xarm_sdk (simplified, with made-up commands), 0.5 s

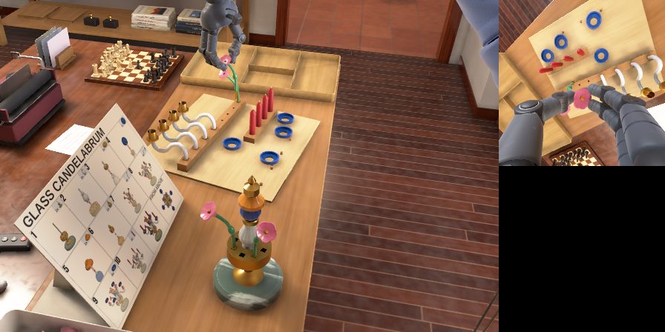R 388 -995 240, -14 0 -99, 97 21 -13, 19, tips 0 -22 176, 15 19 178, -15 21 178. Base. Camera 961 223 861, -38 -71 -59, -89 46 3
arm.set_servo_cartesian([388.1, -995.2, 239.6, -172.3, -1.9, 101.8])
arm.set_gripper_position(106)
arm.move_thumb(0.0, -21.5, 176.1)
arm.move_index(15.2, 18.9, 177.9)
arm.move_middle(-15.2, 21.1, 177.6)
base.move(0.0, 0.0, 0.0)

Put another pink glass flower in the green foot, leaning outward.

arm.set_servo_cartesian([408.3, -846.6, 263.6, -177.6, -2.9, 140.8])
arm.set_gripper_position(23)
arm.move_thumb(0.0, -10.8, 172.3)
arm.move_index(15.2, 10.0, 174.9)
arm.move_middle(-15.2, 12.3, 174.8)
base.move(0.0, -0.1, 0.0)
